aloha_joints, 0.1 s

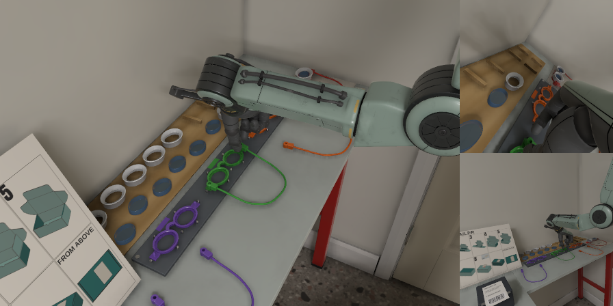R joints -3 11 77 -39 -90 91, 562 -103 789, 0 -3 -100, 4 -100 3, 8, tips 19 37 149, 21 75 150, 8 53 90, -13 48 80. Torso joints 735. Base. Camera 218 587 1428, 36 -66 -66, -88 -47 0
[-0.054, 0.200, 1.351, -0.672, -1.564, 1.591, 0.07, 0.019, 0.037, 0.149, 0.021, 0.075, 0.150, 0.008, 0.053, 0.090, -0.013, 0.048, 0.080, 0.735, 0.000, 0.000, 0.000]

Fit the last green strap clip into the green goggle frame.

[-0.054, 0.201, 1.338, -0.672, -1.554, 1.600, 0.07, 0.019, 0.037, 0.149, 0.021, 0.075, 0.150, 0.008, 0.053, 0.090, -0.013, 0.048, 0.080, 0.736, 0.000, 0.000, 0.000]
